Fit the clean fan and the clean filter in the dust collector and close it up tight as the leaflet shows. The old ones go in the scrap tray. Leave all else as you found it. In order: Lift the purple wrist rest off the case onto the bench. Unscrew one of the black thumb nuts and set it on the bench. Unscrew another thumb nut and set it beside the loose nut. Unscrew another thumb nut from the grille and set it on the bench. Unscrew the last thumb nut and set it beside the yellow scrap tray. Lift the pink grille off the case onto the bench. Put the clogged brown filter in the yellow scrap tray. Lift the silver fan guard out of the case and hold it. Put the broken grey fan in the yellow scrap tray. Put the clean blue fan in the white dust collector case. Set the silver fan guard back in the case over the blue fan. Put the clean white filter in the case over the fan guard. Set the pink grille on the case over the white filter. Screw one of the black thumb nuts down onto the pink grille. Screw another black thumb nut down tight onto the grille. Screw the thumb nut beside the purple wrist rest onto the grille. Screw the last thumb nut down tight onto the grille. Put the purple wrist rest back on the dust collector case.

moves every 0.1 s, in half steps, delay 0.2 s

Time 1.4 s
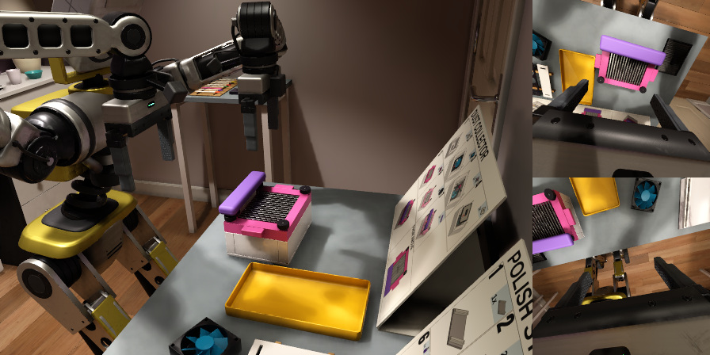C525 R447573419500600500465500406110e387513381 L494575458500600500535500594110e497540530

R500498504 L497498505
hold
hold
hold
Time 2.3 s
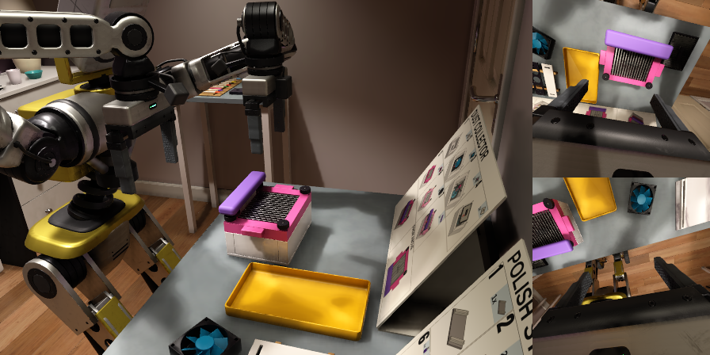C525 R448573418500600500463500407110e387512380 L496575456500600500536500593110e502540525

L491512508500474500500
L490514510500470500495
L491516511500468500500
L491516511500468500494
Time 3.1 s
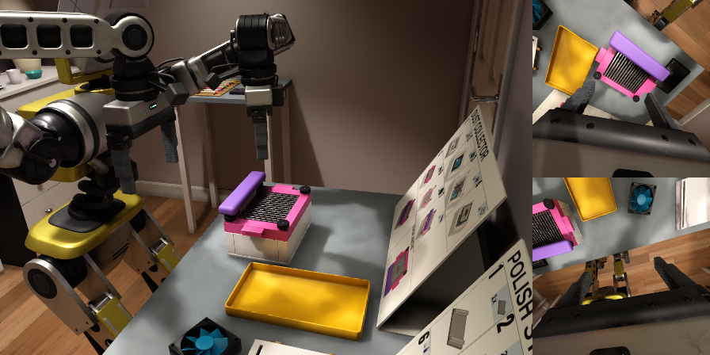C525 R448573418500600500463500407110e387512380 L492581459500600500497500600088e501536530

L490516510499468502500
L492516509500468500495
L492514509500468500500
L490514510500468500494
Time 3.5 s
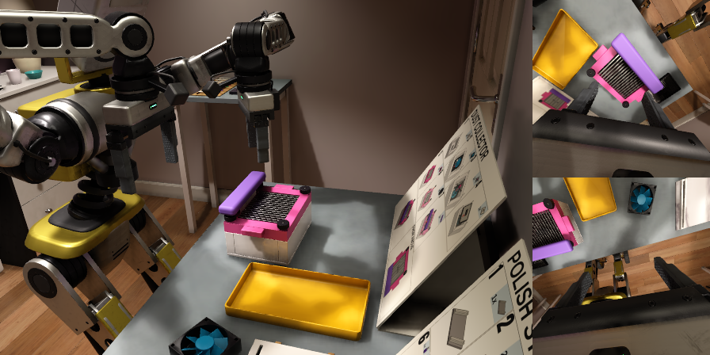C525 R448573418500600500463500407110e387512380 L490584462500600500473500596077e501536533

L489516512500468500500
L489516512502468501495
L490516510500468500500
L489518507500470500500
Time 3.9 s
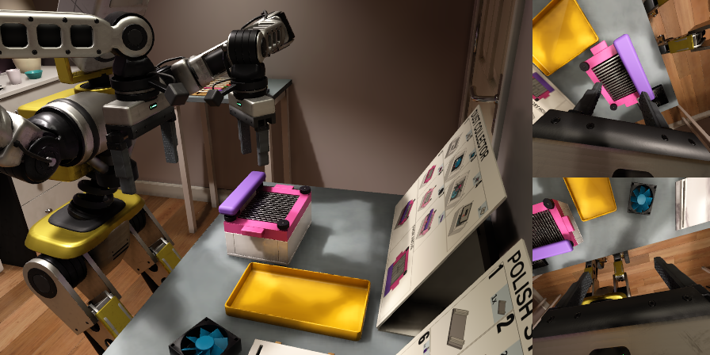C525 R448573418500600500463500407110e387512380 L488587464500600500451500587066e501535535

L488516509500470500500e496492507
L488514509500468500500
L490514510500468500500
L491516511500468500503
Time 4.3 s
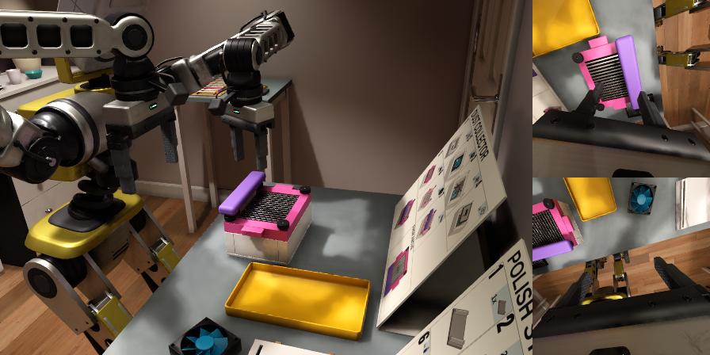C525 R448573418500600500463500407110e387512380 L485591466500600500431500573061e501535536

L490516510500468500500
L488516509500470500496
L492514507500474500500
L493512505500478500500
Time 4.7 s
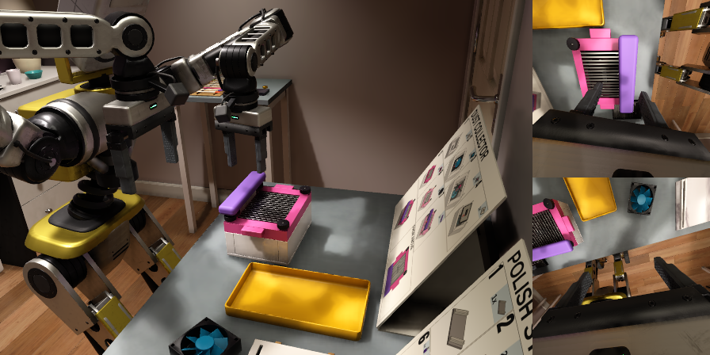C525 R448573418500600500463500407110e387512380 L483594468500600500416500554064e501534538

L494508506500482500500
L497506505500488500500
L499504502500494500500
hold
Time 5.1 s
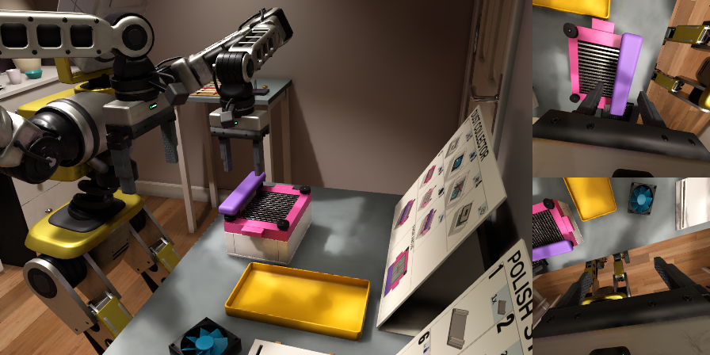C525 R448573418500600500463500407110e387512380 L481597470500600500408500540060e501534539

hold
hold
L499506502499500502503
L497514501499500502495
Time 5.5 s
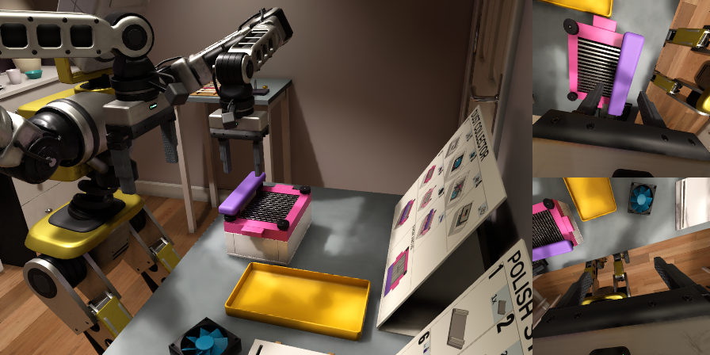C525 R448573418500600500463500407110e387512380 L481597470500600500406500535060e501534539

L499524502
L499532502501500498489e503506495
L496540502
L496544502500502500500
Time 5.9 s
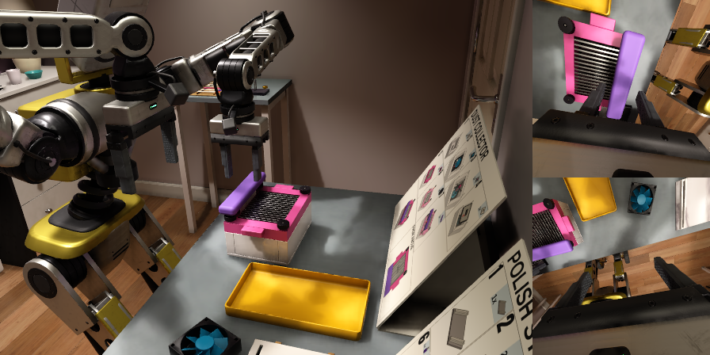C525 R448573418500600500463500407110e387512380 L481601470500600500406500535050e501535539

L496542502
L499536502
L498528499
L498520499
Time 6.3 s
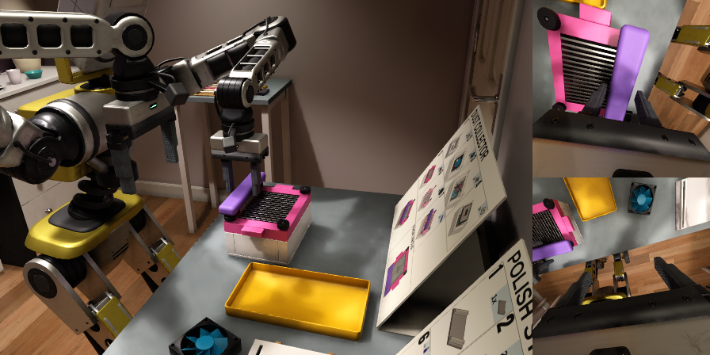C525 R448573418500600500463500407110e387512380 L480610471500600500407500536050e503539537

hold
L500504500
hold
hold
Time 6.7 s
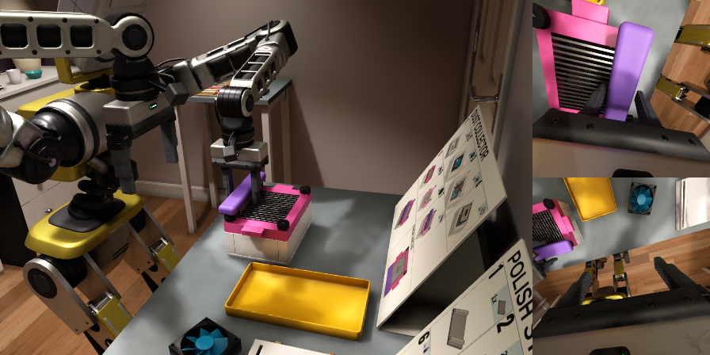C525 R448573418500600500463500407110e387512380 L480614471500600500407500536050e503541536

L500500500502500501493
hold
L500500500500500500500
L500500500500500500493
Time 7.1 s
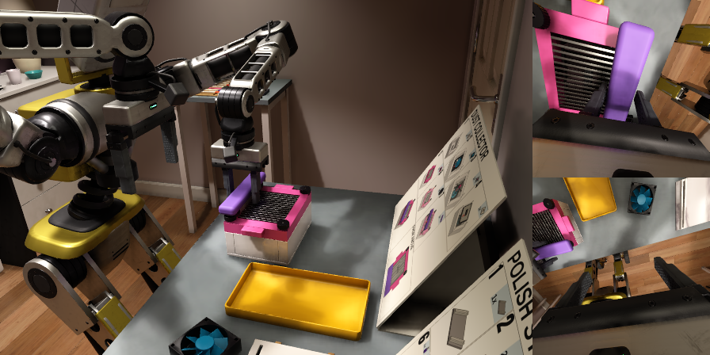C525 R448573418500600500463500407110e387512380 L480614471500600501407499536043e503541536

hold
L496500502500500500493
hold
L496500502500500500493
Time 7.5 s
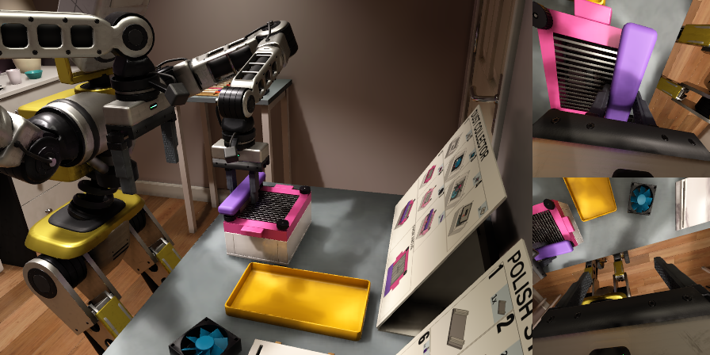C525 R449573418500600500463500407110e387512380 L480614470500600500407500536038e503541536

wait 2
L496498502
L497494501
L497492501
L500490500
L502492501
L502494501
L500494500
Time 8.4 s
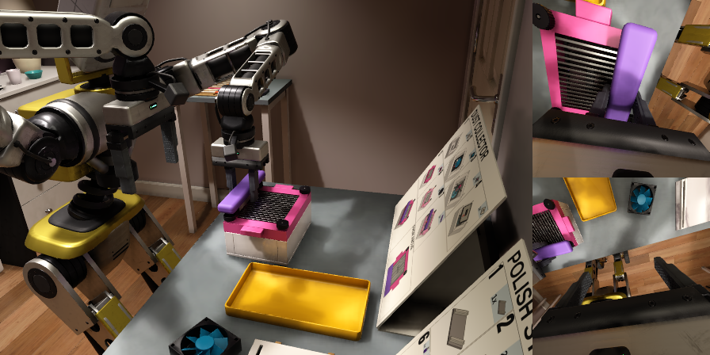C525 R448573418500600500463500407110e387512380 L480613470500600500407500536037e503541536

L500494500
hold
hold
hold
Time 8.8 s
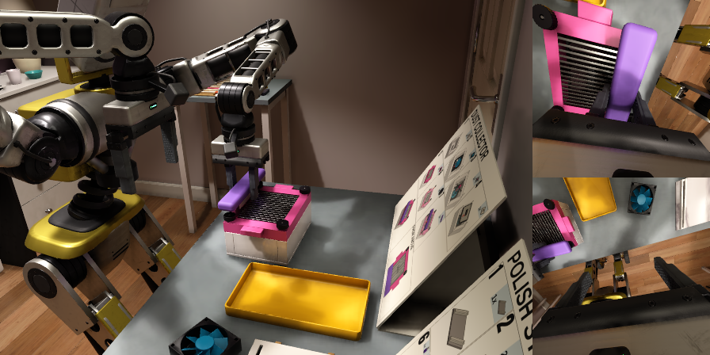C525 R448573418500600500463500407110e387512380 L480612471500600500407500536037e503540537

L501486498
L501470498
L503456499
L506450501500502500500e489474512
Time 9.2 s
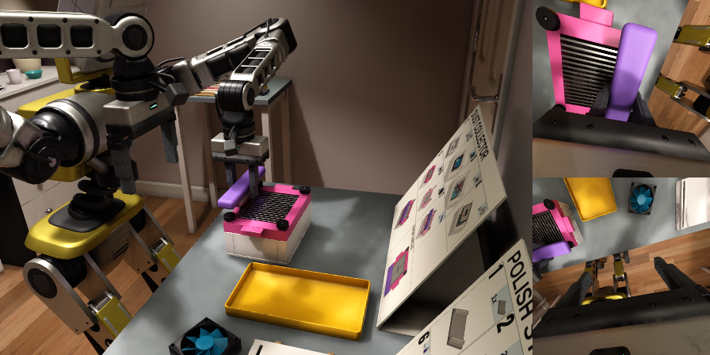C525 R448573418500600500463500407110e387512380 L481610470500600500407500536037e503540537

L516458509500512500500
L526472519500522500500
L535486527500528500500
L541496530500532500500
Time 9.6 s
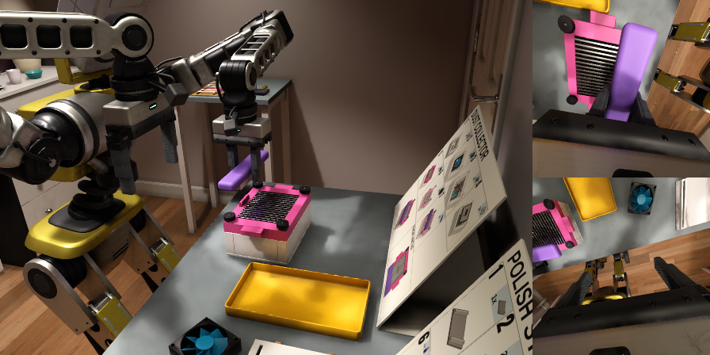C525 R448573418500600500463500407110e387512380 L483601472500600500409500542037e501535540

L543502529500532500500
L542502526500532500500
L541502528500534500500
L541500528500534500500
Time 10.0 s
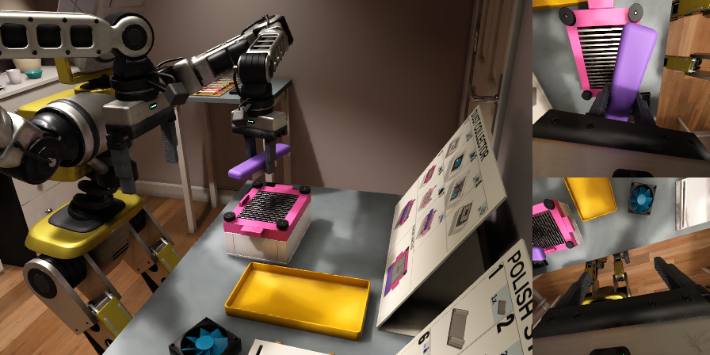C525 R448573418500600500463500407110e387512380 L492600478500600500421500562037e501539548

L541498528500534500500
L544498527501534498500
L544500527501532498500
L541502528500532500500e494506522
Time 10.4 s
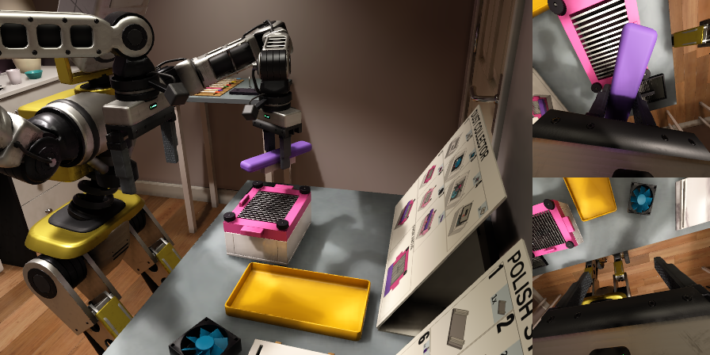C525 R448573418500600500463500407110e387512380 L501600484500600500440500580037e501543555

L541500525500534500500
L541498525500534500500
L541500528500532500500
L545502530501532498500
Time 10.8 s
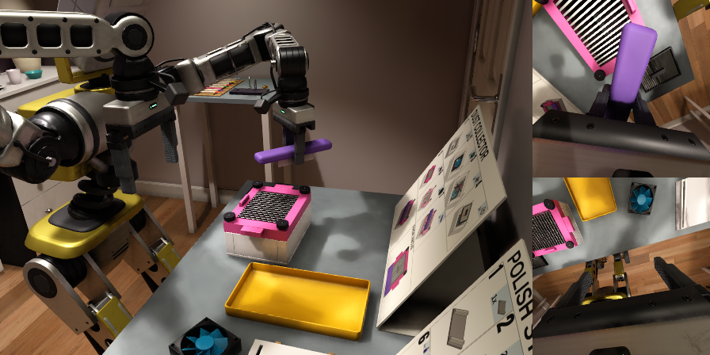C525 R448573418500600500463500407110e387512380 L511600490500600500462500592037e500545561

L547508527501534498500
L547514522500534500500
L549518519500534500500
L551522520500534500500
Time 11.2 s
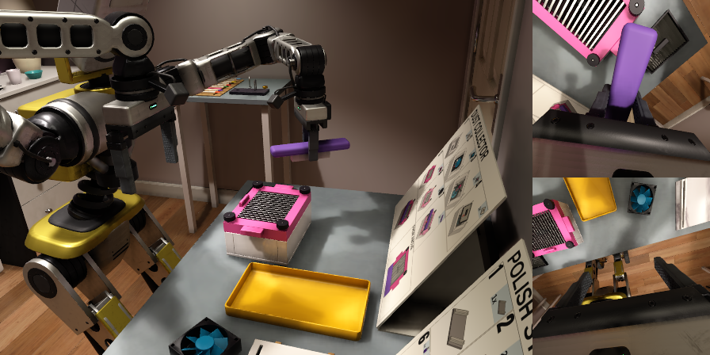C525 R448573418500600500463500407110e387512380 L520601496500600500486500599037e499548564

L551524520501532498500
L552526522501532498500
L552526522500534500500
L550526521500532500500
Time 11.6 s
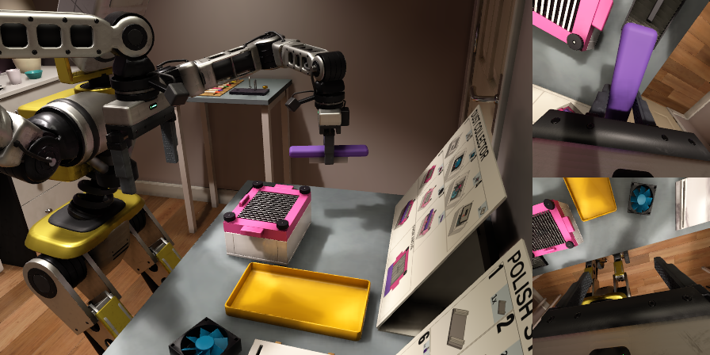C525 R448573418500600500463500407110e387512380 L532606500500600500511500599037e500551565

L539536516501528498500
L529548510501522498500
L517554503500512500500
L505554498e503514495
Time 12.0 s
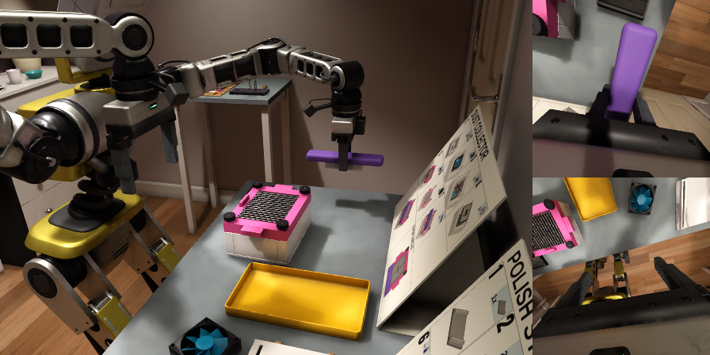C525 R448573418500600500463500407110e387512380 L541613504500600501533499594037e501555564

L501544498
L498528499
L500514500
L500504500
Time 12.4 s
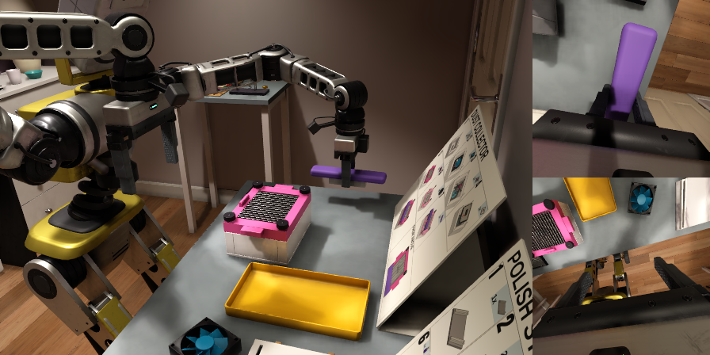C525 R448573418500600500463500407110e387513380 L543624504500600500536500593037e502559562

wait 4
L499500502
hold
hold
hold
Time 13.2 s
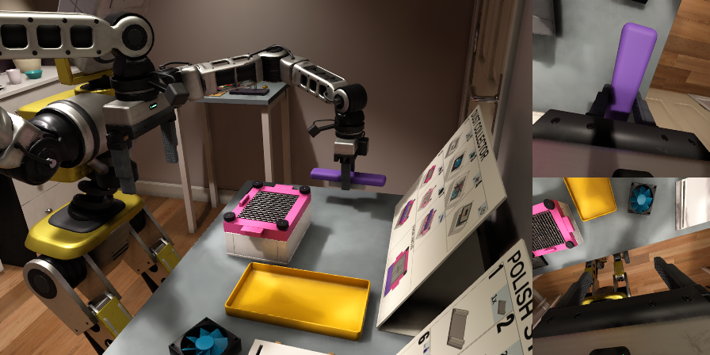C525 R448573418500600500463500407110e387513380 L543625504500600500536500593037e502560562

L500506500
L500512500
L502524501498500499500
L503530499
L502526501
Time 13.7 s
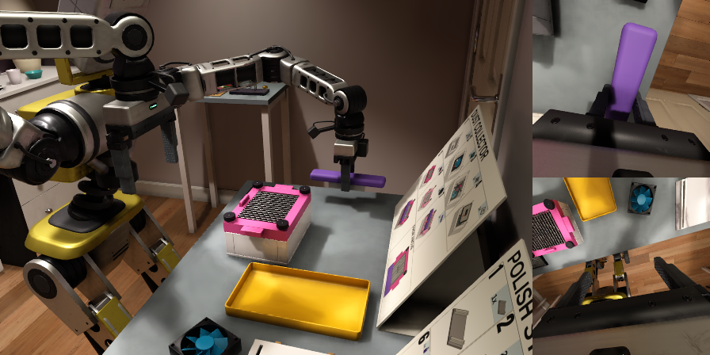C525 R448573418500600500463500407110e387513380 L543626504500600500536500593037e502560562

L500516500
L500508500
hold
hold
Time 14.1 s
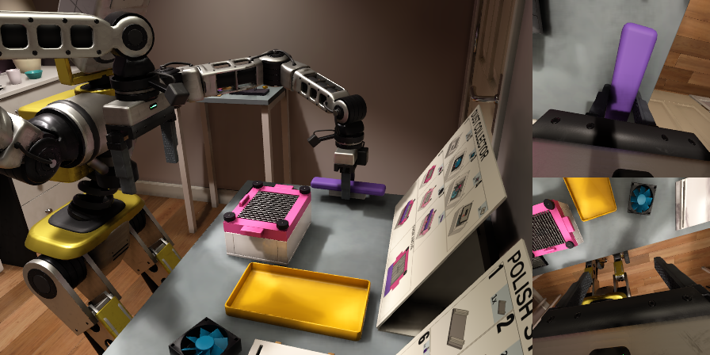C525 R448573418500600500463500407110e387513380 L543631504500600500536500593037e502563562

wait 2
L501500498
L501502498
L498504499
L497506501
L499506502
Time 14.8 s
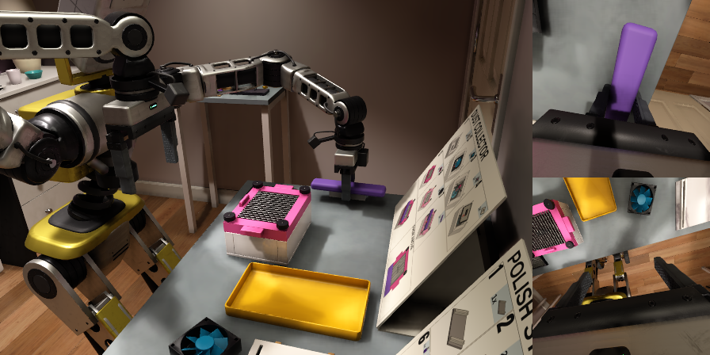C525 R448573418500600500463500407110e387513380 L543632504500600500536500593037e502563562

L500504500
L501504498
L501504498
L500504500
